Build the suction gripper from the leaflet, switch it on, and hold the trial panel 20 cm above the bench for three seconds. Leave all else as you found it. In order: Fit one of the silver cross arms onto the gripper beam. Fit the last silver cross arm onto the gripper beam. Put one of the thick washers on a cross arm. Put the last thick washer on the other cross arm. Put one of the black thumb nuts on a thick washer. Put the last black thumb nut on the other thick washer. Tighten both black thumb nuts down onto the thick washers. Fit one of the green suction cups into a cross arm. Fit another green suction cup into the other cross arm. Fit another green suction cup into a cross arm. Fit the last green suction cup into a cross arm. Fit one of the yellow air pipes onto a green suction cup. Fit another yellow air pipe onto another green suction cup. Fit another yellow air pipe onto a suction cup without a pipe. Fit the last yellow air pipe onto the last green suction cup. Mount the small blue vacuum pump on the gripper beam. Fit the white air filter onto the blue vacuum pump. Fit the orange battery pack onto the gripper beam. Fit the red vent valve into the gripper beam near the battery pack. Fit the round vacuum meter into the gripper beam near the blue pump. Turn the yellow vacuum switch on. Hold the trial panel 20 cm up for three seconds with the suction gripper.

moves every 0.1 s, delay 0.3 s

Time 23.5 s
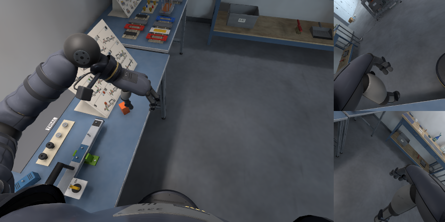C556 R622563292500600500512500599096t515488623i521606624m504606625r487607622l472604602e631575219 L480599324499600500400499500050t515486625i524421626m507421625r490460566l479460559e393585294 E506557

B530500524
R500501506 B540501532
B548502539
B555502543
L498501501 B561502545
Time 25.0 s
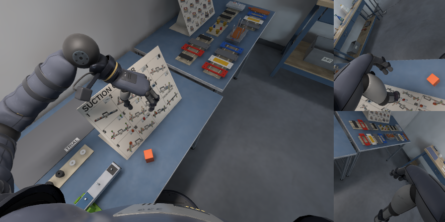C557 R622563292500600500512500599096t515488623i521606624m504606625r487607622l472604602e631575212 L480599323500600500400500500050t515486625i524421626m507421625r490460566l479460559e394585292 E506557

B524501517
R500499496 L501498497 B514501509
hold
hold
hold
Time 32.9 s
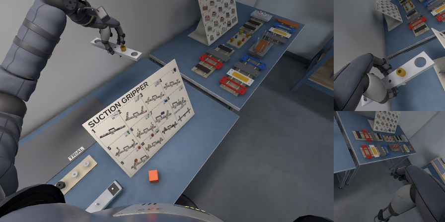C557 R622563292500600500512500599096t515488623i521606624m504606625r487607622l472604602e632575218 L455585380500600500453500412031t516476624i524431625m507430625r490457556l478458551e399575305 E506557

L501495494 B447501452
B441502443
B437502435
R500500499 L500500500 B434503431
B434503430
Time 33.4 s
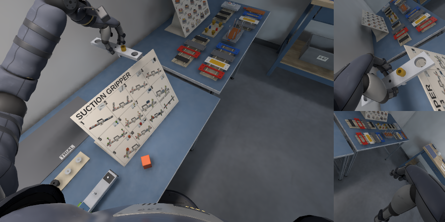C557 R622563292500600500512500599096t515488623i521606624m504606625r487607622l472604602e631575218 L455584380500600499452499412031t516476624i524431625m507430625r490457556l478458551e398575306 E506557

L500498498501501500500 B437503431
B442502437
B448501443
B456501452
B467500461
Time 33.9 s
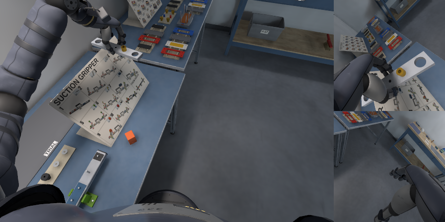C556 R622563292500600500512500599096t515488623i521606624m504606625r487607622l472604602e631575219 L455584380500600500452500412031t516476624i524431625m507430625r490457556l478458551e398576306 E506557

R499500503 B478500474
L499501503 B489499488
R499501505 L497502503499499500500 B492499502
L497501503 B483499519
B467498535
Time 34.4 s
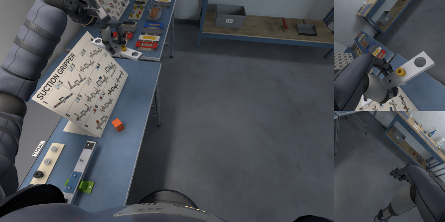C556 R622562292500600501512499599096t515488623i521606624m504606625r487607622l472604602e631575220 L455584380500600501452500412031t516476624i524431625m507430625r490457556l478458551e399576307 E506557

R497497494 L497495493 B453497550
B445496559
B441496563
R500499497 L500498497 B442496560
L503501503500500500500 B449497553
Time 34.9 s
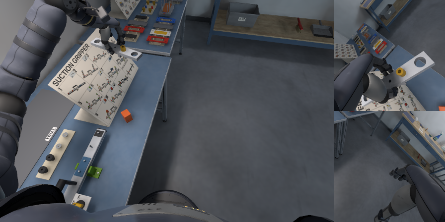C557 R622563291500600499512501599096t515488623i521606624m504606625r487607622l472604602e631575215 L454585379499600499453499412031t516476624i524431625m507430625r490457556l478458551e398575302 E506557

B460498542
L503501504 B473499527
L502501502 B488499512
R502501501 L503501502
L503501504
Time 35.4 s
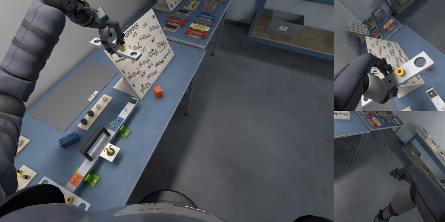C556 R622562292500600500512500599096t515488623i521606624m504606625r487607622l472604602e632575219 L454584380500600500453500412031t516476624i524431625m507430625r490457556l478458551e399576306 E506557

R502501503
hold
hold
hold
hold
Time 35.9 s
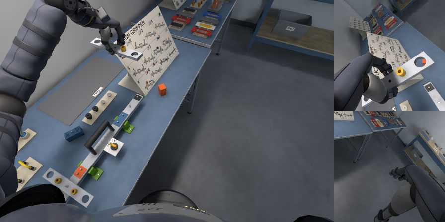C557 R622563292500600500512500599096t515488623i521606624m504606625r487607622l472604602e631575217 L454585380500600500453500412031t516476624i524431625m507430625r490457556l478458551e398575304 E506557

hold
hold
L502508495 B500500500
L503519490
L502534484
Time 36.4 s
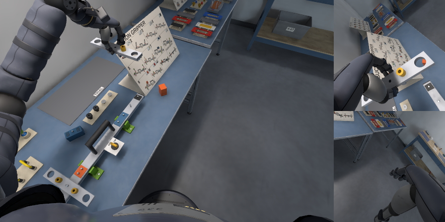C557 R622562292500600500512500599096t515488623i521606624m504606625r487607622l472604602e632575218 L455584380500600500453500412031t516476624i524431625m507430625r490457556l478458551e399575305 E506557

L502544480
L501551478
L502553478
L504554478
L507554478
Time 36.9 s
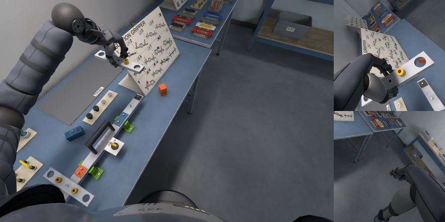C557 R622562292500600500512500599096t515488623i521606624m504606625r487607622l472604602e632575218 L456598374500600500453500412031t516476624i524431625m507430625r490457556l478458551e395582299 E506557

L508552479500499500500
L507548482
L504537488
L502525493t502473491m499513496
L501512497
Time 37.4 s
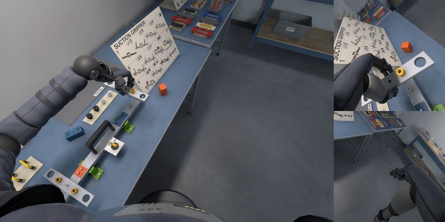C556 R622562292500600500512500599096t515488623i521606624m504606625r487607622l472604602e632575218 L458627363500600500453500412031t516476624i524431625m507430625r490457556l478458551e392593285 E506557

hold
hold
hold
hold
hold
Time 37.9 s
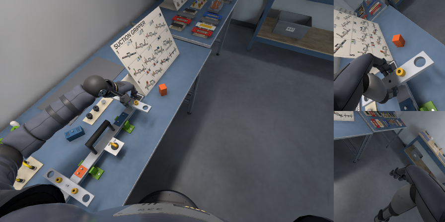C557 R622562292500600500512500599096t515488623i521606624m504606625r487607622l472604602e632575218 L459639359500600500453500412031t516476624i524431625m506430625r490457556l478458551e392597280 E506557

L499499500
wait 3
L500501499501501501500
L500503499501501502500
hold
hold
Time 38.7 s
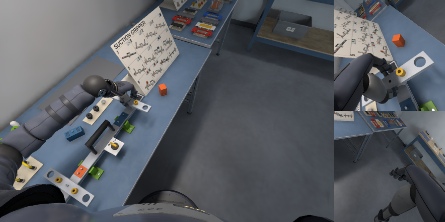C556 R622562292500600500512500599096t515488623i521606624m504606625r487607622l472604602e632575218 L459639359500600500453500412031t516476624i524431625m506430625r490457556l478458551e392597280 E506557

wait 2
L500500499500501500500
L500502499
L500503499
L500504499
L500505500
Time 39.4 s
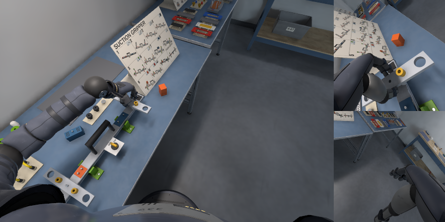C556 R622562292500600500512500599096t515488623i521606624m504606625r487607622l472604602e632575218 L459640359498600501452500412031t516476624i524431625m506430625r490457556l478458551e392597280 E506557

L500505500
L500504499
L500504499
L500504500
L500504500
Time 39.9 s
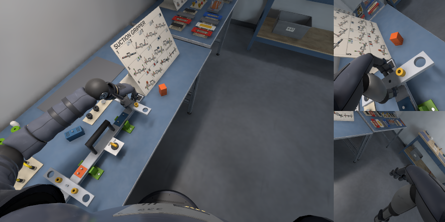C556 R622562292500600500512500599096t515488623i521606624m504606625r487607622l472604602e632575218 L459643359498600501452500412031t516476624i524431625m506430625r490457556l478458551e393598279 E506557

L500506500
L500507500
L500504500
L500504499
L500504499
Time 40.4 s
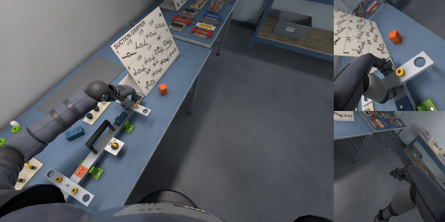C556 R622562292500600500512500599096t515488623i521606624m504606625r487607622l472604602e632575219 L459645359498600501452500412031t515476624i524431625m506430625r490457556l478458551e393599279 E506557

L500503500
L500504500
hold
L500500501
hold
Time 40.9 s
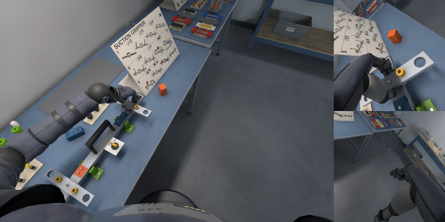C556 R622562292500600500512500599096t515488623i521606624m504606625r487607622l472604602e632575219 L459647359498600501452500412030t515476624i524431625m506431625r490457556l478458551e393599279 E506557

hold
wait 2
L500500500t501482495i499509498m500508497
L500499500t500496499i500502499m500502499
Lt500501500i500499500m500499500
L500497500t500502500i500498500m500498500
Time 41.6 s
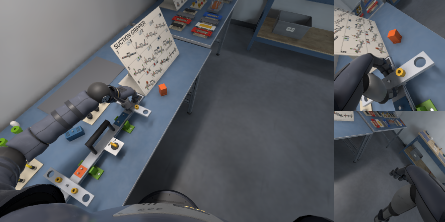C556 R622562292500600500512500599096t515488623i521606624m504606625r487607622l472604602e632575219 L459647359498600501452500412031t515476624i524431625m506431625r490457556l478458551e394599278 E506557

L500488500t500503500i500497500m500497500
L499479500t500505500i500495500m500495500r500500501l500500501
L496476504t500508500i500493500m500492500r500500503l500501503
L490479509500498500500t500505500m500494500r500501503l501503504
L477487520500493499500i500496500r500502507l500501504
L465497530500488499500l500501502
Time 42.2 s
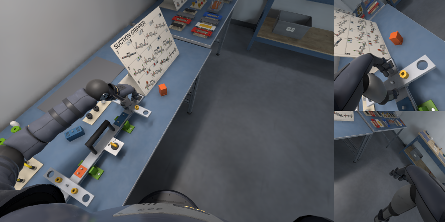C556 R622562292500600500512500599096t515488623i521606624m504606625r487607622l472604602e632575218 L459642359498600501452500412039t515481624i524427625m506427625r490457556l478458551e393598279 E506557

L457505535501483499500r500500504l500500502
L454510537501480499500r500500502
L455516536501479499500r500500502l501500502
L457523535502479499500
L463533530502482500500l500500502
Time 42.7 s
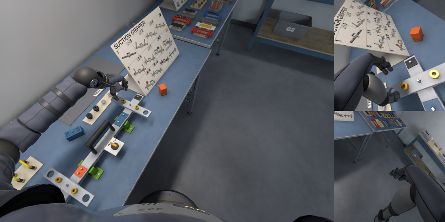C556 R622562292500600500512500599096t515488623i521606624m504606625r487607622l472604602e632575218 L445637371499600501467501406050t515486624i524421625m506421625r490459564l478461556e391595282 E506557

L471540523502485500500l500500502
L484537513501491500500
L495527505501496500500
L500514501501499501500
hold
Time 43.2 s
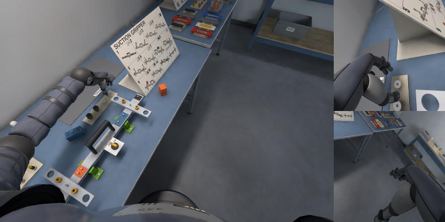C556 R622562292500600500512500599096t515488623i521606624m504606625r487607622l472604602e632575218 L425651388501600503501503400051t515486624i524421625m506421625r490459566l478461559e398598286 E506557

L500501500
hold
hold
Lt500503501i499496501m500505498
Lt500511502i497487502m499521488
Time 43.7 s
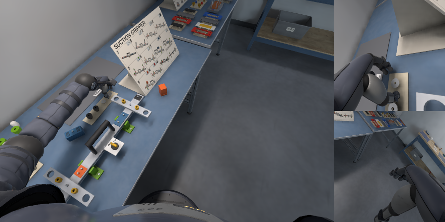C556 R622562292500600500512500599096t515488623i521606624m504606625r487607622l472604602e632575219 L423659390500600504504504400051t515486624i524421625m506421625r490459566l479461559e402600287 E506557

Lt500519500i495481500m499533469
Lt500521498i493481498m500528461
Lt500515497i494487497m501513468
Lt500508498
Lm500502493
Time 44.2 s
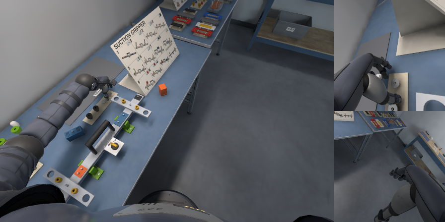C556 R622562292500600500512500599096t515488623i521606624m504606625r487607622l472604602e632575218 L423659390500600504504504400057t515497626i521407627m505444610r490459566l479461559e402600287 E506557

Lm500500495
Lt500491501i500504501
L500501500t500484501i500512502
L499502500t500485498i500512501
L500503500t500489493i500513495
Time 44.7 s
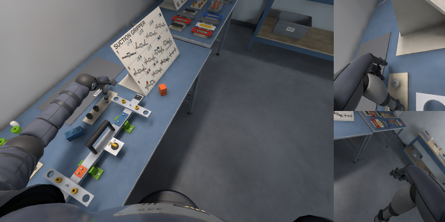C556 R622562292500600500512500599096t515488623i521606624m504606625r487607622l472604602e632575218 L423659390500600504504504400072t515512623i515394624m506457577r490459566l479461559e402600287 E506557

L500503500t501488485i500511489
L500503499t501490485i501513483
L500503499t501489490i501511488
Lt500496496i501509494
L500501500t500497499i500503499
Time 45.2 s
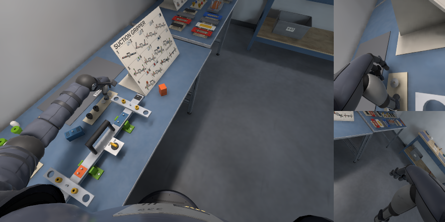C556 R622562292500600500512500599096t515488623i521606624m504606625r487607622l472604602e632575218 L423660390500600504504504400040t516490617i515415620m506456575r490459566l479461559e402601287 E506557

L500504500t500499499i500502499
L500507500t500493498i501506497m500500498r500500499l500500499
L500506500t500499499i500502499m500500499r500501500l501500500
Lt500495499i501506499m500500498r500500498l500500499
Lt500501501i499498502m500500501r500500501l500500501
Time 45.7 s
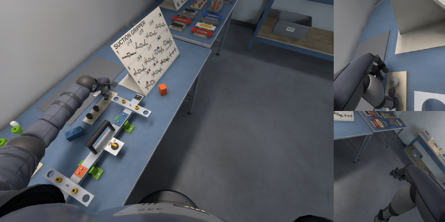C556 R622562292500600500512500599096t515488623i521606624m504606625r487607622l472604602e632575218 L423661389500600504504504400025t516481607i517427608m506456575r490459566l479461559e402601287 E506557

hold
hold
L500500499
L501501499
L500503499
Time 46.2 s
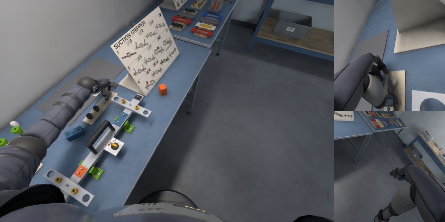C556 R622562292500600500512500599096t515488623i521606624m504606625r487607622l472604602e632575218 L423663389500600504504504400020t516477606i517429608m506457574r490460566l478461559e403601287 E506557

L500504500t501496500i501505500
Lt501488500i501512500
L499501501i502512500
L499501500t501492500i501506500
Lt500503500i500502499
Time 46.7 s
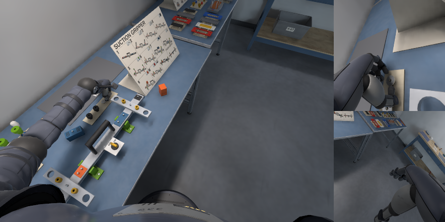C556 R622562292500600500512500599096t515488623i521606624m504606625r487607622l472604602e632575218 L423664389500600504504504400017t517476607i517431608m506456574r490460566l478461560e403602287 E506557

Lt500503498i501504497m500500498r500500498l500500498
Lm500500497r500500497l501500497
Lt500498499i500504499m500500497
Lm500500497r500500497l501500497
Lm500500497r500500497
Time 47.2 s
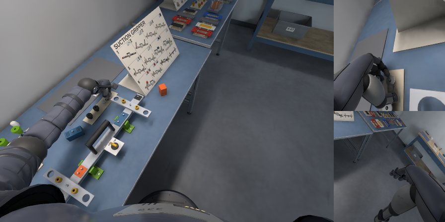C556 R622562292500600500512500599096t515488623i521606624m504606625r487607622l472604602e632575218 L423664389500600504504504400010t517473606i518439608m506457573r490460565l478461559e403602287 E506557

Lt500499499m500500497
L499502500i501504498m500500497r499499498l500499498
hold
hold
hold
Ri499500500m500493500r500499500
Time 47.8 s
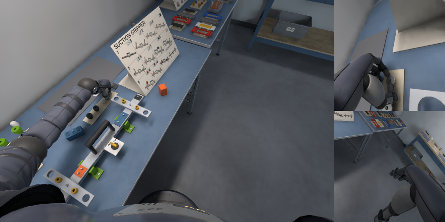C556 R622562292500600500512500599096t515488623i521606624m504606625r487607622l472604602e632575219 L423664389500600504504504400010t518472606i518439608m506456567r490459560l479460554e403602287 E506557

Ri497500500m500467494r500480501l501492504
Ri495500500m501445473r501448487l503463506
Ri495500500m502450457r502438457l507439486
Rm502474462r502460448l506448460
Rr502488462l504475456
Rm500498493r501499488l500497472
Rm500500494r500500498l500500492
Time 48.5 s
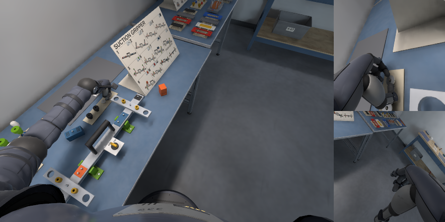C556 R622562292500600500512500599075t515488623i516605624m505551599r489552605l475563607e632575219 L423664389500600504504504400010t518472606i518439608m506456567r490459560l479460554e403602287 E506557

Rr500500498l501500498
Rr500500497l500500498
R499501501l500500498 L500501499
R498508504e499501494 L500497499
R496517508500499500500l500500499e497502489 L500491499
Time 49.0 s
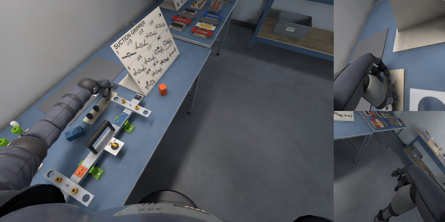C556 R622562292500600500512500599072t515488623i515605624m506544575r490540569l479538562e632575219 L423664389500600504504504400010t518472606i518439608m506456567r490459560l479460554e403602287 E506557

R494530512500495500500e494508487 L501483499
R491542516500492500500 L501476499
R488549519500490500500 L501466500
R486550520501488500500 L499457502
R486551522501487500500 L499461502e488486504
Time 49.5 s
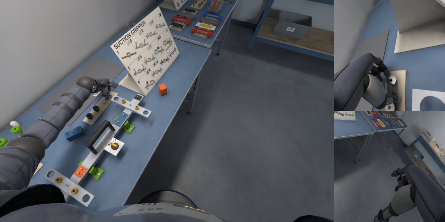C556 R621570295500600500509500600072t515488623i515605624m506544574r490540567l478539560e631576215 L423661389500600504504504400010t518472606i518439608m506456567r490459560l479460554e402601286 E506557

R486553524501487500500 L499471501
R487551522501488500500 L500485500
R488547518501490500500 L500495500
R491537514501494500500
R494526511500497500500
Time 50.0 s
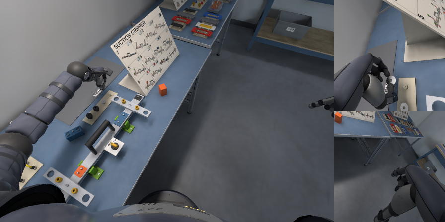C556 R614597306500600500487500599072t515488623i515605624m506544574r490540567l478539560e627583212 L423642389500600504504504400010t518472606i518439608m506456567r490459560l479460554e396596287 E506557

R497513507 L500500500
hold
hold
hold
hold
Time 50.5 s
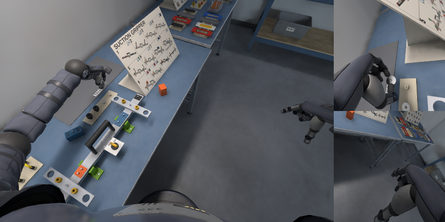C556 R610614313500600499477501597072t515488623i515605624m506544574r490540567l478539560e626585214 L423641389500600504504504400010t518472606i518439608m506456567r490459560l479460554e396595287 E506557

B500500504
B500500513
B500500525
L498500499 B500500537
R498500501 B499500547
B499500557
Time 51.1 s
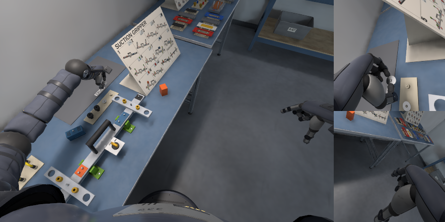C556 R610614314500600500477500597072t515488623i515605624m506544574r490540567l478539560e625585214 L423641389500600504504504400010t518472606i518439608m506456567r490459560l479460554e396595287 E506557

R499499500 B499500565
L499500499 B499500571
B499500575
R499500500 L499500500 B500500579
L499500500 B500500580
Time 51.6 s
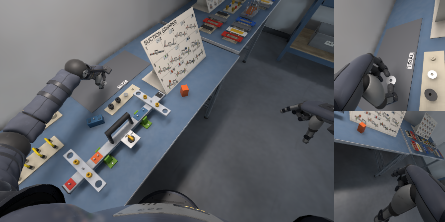C556 R610614314500600500477500597072t515488623i515605624m506544574r490540567l478539560e626585215 L423641389500600504504504400010t518472606i518439608m506456567r490459560l479460554e396595287 E506557

B499500579
B499500576
B499500573
B499500566
B499500558
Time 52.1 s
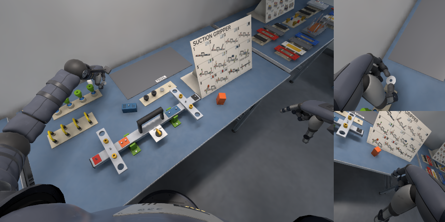C557 R609614314500600499477501597072t515488623i515605624m506544574r490540567l478539560e626585214 L422641389500600504504504400010t518472606i518439608m506456567r490459560l479460554e396595287 E506557

R501500500 L501500500 B500500549
B500500540
R501500499 L502500500 B500500528
B500500516
R501500498 L502499501
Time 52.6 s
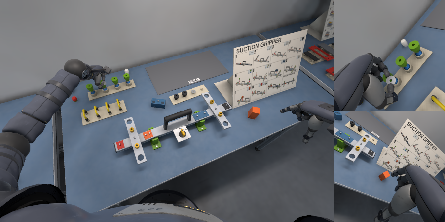C556 R610614314500600499477501597072t515488623i515605624m506544574r490540567l478539560e626585215 L423641389500600504504504400010t518472606i518439608m506456567r490459560l479460554e396595287 E506557

hold
hold
hold
hold
hold
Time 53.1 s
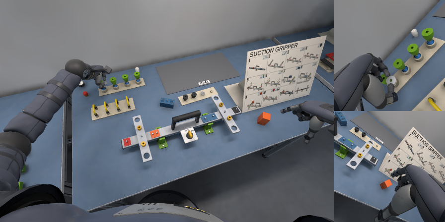C556 R610614313500600500477500597072t515488623i515605624m506544574r490540567l478539560e626585214 L423641389500600504504504400010t518472606i518439608m506456567r490459560l479460554e396595287 E506557

hold
hold
hold
hold
hold
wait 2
